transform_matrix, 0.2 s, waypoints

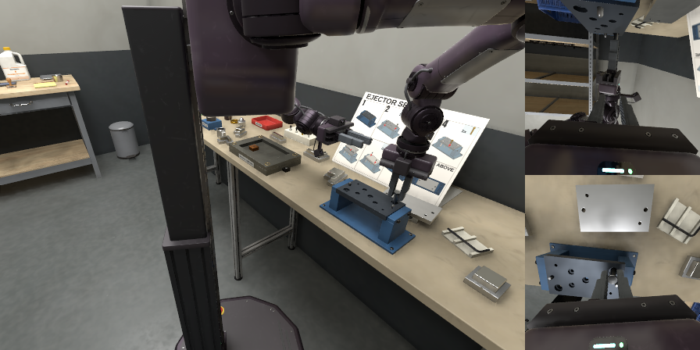R 434 -53 117, 0 3 -100, 63 -78 -2, 16. L 375 59 219, 48 -88 0, 88 48 0, 26. Base. Camera -7 -592 510, 13 86 -49, 99 -15 1
right matrix: 0.781 0.625 0.002 0.434 0.625 -0.780 0.027 -0.053 0.019 -0.020 -1.000 0.117; gripper: 0.016
left matrix: -0.002 0.877 0.480 0.375 -0.001 0.480 -0.877 0.059 -1.000 -0.002 0.000 0.219; gripper: 0.026
base: 0.000 0.000 0.000

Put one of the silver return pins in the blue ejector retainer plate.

right matrix: 0.780 0.625 0.004 0.434 0.625 -0.780 0.031 -0.053 0.023 -0.022 -1.000 0.105; gripper: 0.000
left matrix: -0.006 0.879 0.477 0.375 0.015 0.477 -0.879 0.060 -1.000 0.002 -0.016 0.219
